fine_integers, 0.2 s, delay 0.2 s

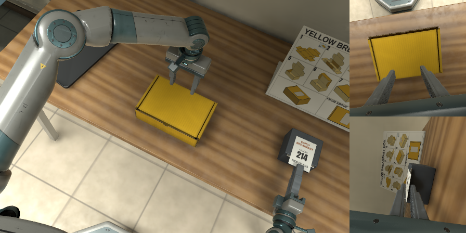R 656 -479 857, 100 1 -5, -5 0 -100, 12. L 707 -4 964, 0 0 -100, 2 100 0, 66. Base. Camera 150 -152 1861, 44 12 -89, 43 -90 9
65619,-47862,85742,-12460,12371,-11830,1220,70673,-414,96392,-383,-31381,6,6599,0,0,0

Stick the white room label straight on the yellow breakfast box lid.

66930,-47782,85580,-12468,12380,-11831,1220,70670,-373,96382,-385,-31378,5,6599,-13,-11,-4
